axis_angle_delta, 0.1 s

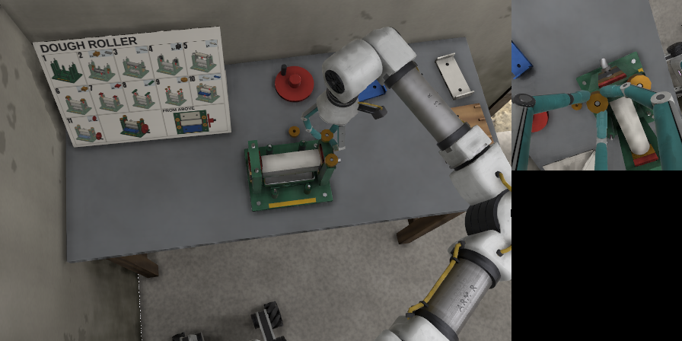R 532 -390 174, 0 -1 -100, -43 90 -1, 22, tips 0 -16 198, 17 2 198, -11 15 198. Base. Camera 182 -110 1179, 30 -9 -95, -30 -95 0

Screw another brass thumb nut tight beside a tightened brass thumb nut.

position: -0.1 0.0 0.1; rotation: 0.00 0.00 -1.00 20.5; gripper: 0.7; thumb: 0.0 2.3 -0.8; index: -3.6 -0.5 -1.4; middle: 2.2 -2.9 -1.3
base: 0.0 0.0 0.0
